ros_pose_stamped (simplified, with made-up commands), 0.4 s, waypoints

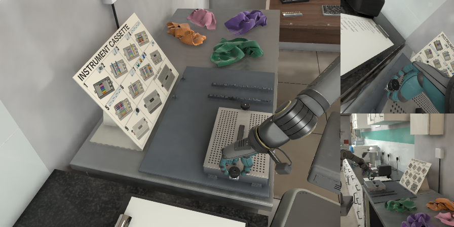R 335 386 64, 0 0 -100, 96 29 0, 19, tips 10 17 105, 17 59 106, 5 38 59. Base. Camera 189 779 642, 48 -57 -67, -82 -56 -11
pose: {position: {x: 0.3346, y: 0.3860, z: 0.0636}, orientation: {x: 0.594, y: 0.805, z: 0.000, w: 0.000}}
gripper: {position: 0.0188}
thumb: {thumb_x: 0.0101, thumb_y: 0.0169, thumb_z: 0.1045}
index: {index_x: 0.0167, index_y: 0.0588, index_z: 0.1060}
middle: {middle_x: 0.0051, middle_y: 0.0376, middle_z: 0.0589}
base: {forward: 0.0000, left: 0.0000, turn_left: 0.000}

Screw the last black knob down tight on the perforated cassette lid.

pose: {position: {x: 0.3345, y: 0.3860, z: 0.0640}, orientation: {x: 0.598, y: 0.801, z: 0.001, w: -0.003}}
gripper: {position: 0.0003}
thumb: {thumb_x: 0.0026, thumb_y: 0.0312, thumb_z: 0.1037}
index: {index_x: 0.0237, index_y: 0.0453, index_z: 0.1041}
middle: {middle_x: 0.0050, middle_y: 0.0376, middle_z: 0.0581}
base: {forward: 0.0004, left: -0.0001, turn_left: 0.000}
